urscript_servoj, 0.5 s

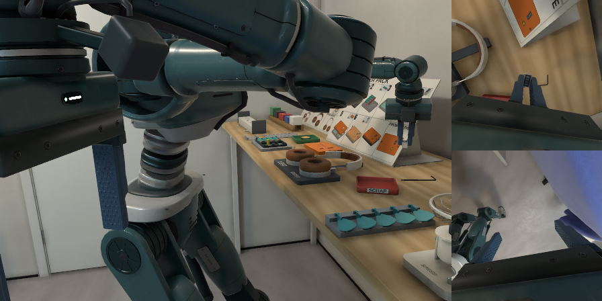R joints 88 18 72 113 85 107 48, 164 -571 1075, 0 0 -100, 0 -100 0, 110. L joints 83 46 -86 79 72 -94 115, 549 341 956, 4 25 -97, 99 -14 1, 13. Torso joints 420. Base. Camera 340 -756 1200, -28 93 -24, 96 28 -4
servoj([1.5371, 0.3188, 1.2644, 1.9682, 1.4749, 1.8750, 0.8447]) # right
rq_move(0) # right
servoj([1.4498, 0.7987, -1.5011, 1.3841, 1.2567, -1.6424, 2.0057]) # left
rq_move(225) # left
set_torso([0.420])
set_base([0.000, 0.000, 0.0000])

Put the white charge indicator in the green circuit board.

servoj([1.4315, 1.1161, -1.4728, 1.8577, 1.2603, -1.6271, 1.8207]) # left
rq_move(254) # left
